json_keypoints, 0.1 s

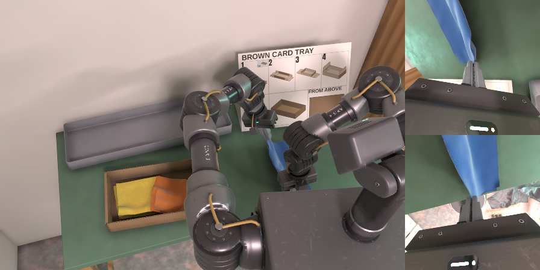R 376 -17 71, 2 -8 -100, 20 -98 9, 2. L 609 36 72, -9 -37 -93, 42 83 -37, 2. Base. Camera -242 295 1203, 61 -2 -79, -6 -100 -2
{"right": {"points": [373.9, -6.5, 190.6, 373.6, -5.8, 70.1, 378.1, -27.4, 72.0]}, "left": {"points": [619.3, 79.8, 183.4, 613.2, 44.9, 68.2, 604.0, 26.8, 76.3]}, "base": [0.0, 0.0, 0.000]}

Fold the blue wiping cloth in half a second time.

{"right": {"points": [373.1, -2.0, 185.4, 373.1, -2.4, 65.0, 377.2, -22.0, 66.7]}, "left": {"points": [618.6, 83.4, 178.3, 612.9, 47.7, 63.4, 604.0, 31.1, 70.8]}}
